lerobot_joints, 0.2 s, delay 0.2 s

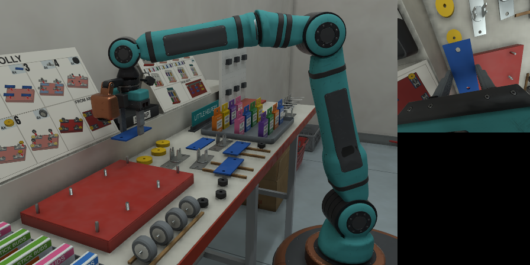R joints -30 10 89 -1 82 -58, 666 344 135, 0 -1 -100, -100 3 0, 53. Base. Camera 38 1196 447, 41 -86 -30, -90 -43 -2
{"j1.pos": -29.9, "j2.pos": 9.8, "j3.pos": 88.7, "j4.pos": -0.6, "j5.pos": 81.8, "j6.pos": -58.3, "grip.pos": 48, "forward.pos": 0.0, "left.pos": 0.0, "turn_left.pos": 0.0}

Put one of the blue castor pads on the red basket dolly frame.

{"j1.pos": -33.5, "j2.pos": 14.6, "j3.pos": 87.9, "j4.pos": -0.4, "j5.pos": 77.5, "j6.pos": -54.7, "grip.pos": 37, "forward.pos": 0.0, "left.pos": 0.0, "turn_left.pos": 0.0}
